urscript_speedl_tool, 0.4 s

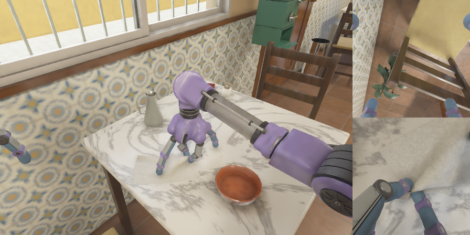R 29 556 544, 0 100 0, -52 0 85, 0, tips 0 -9 180, 116 0 176, 0 9 181, -115 0 177. L -440 328 301, -8 100 0, 94 7 35, 195, tips 0 110 179, 110 0 179, 0 -110 179, -110 0 179. Camera 1326, -2 58 81, 100 3 0

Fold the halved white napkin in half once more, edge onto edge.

speedl(in_tool([0.003, 0.002, -0.056, -0.01, 0.00, -0.02]), a=5) # right
rq_move(255) # right
set_thumb([0.000, 0.000, 0.000]) # right
set_index([0.000, 0.000, 0.000]) # right
set_middle([0.000, 0.000, 0.000]) # right
set_ring([0.000, 0.000, 0.000]) # right
speedl(in_tool([0.000, 0.000, 0.000, 0.00, 0.00, 0.00]), a=5) # left
rq_move(0) # left
set_thumb([0.000, 0.000, 0.000]) # left
set_index([0.000, 0.000, 0.000]) # left
set_middle([0.000, 0.000, 0.000]) # left
set_ring([0.000, 0.000, 0.000]) # left
